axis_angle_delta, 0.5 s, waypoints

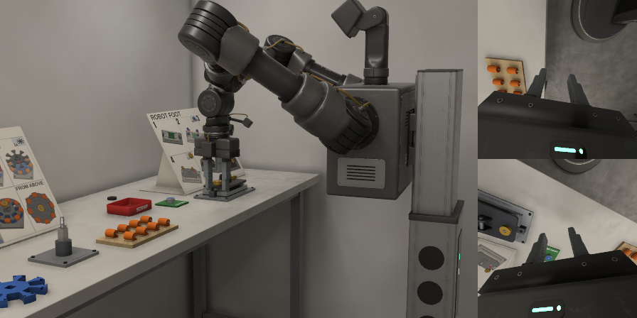R 506 9 124, 0 0 -100, -55 83 0, 42. L 397 253 124, 0 0 -100, -98 18 0, 42. Base. Camera -279 1641 430, 40 -90 -15, -91 -40 -1

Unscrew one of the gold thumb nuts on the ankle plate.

right position: -0.1 -0.1 0.0
left position: -0.1 -0.1 0.0; rotation: 0.51 -0.86 0.09 0.1
base: 6.3 -0.8 -14.9
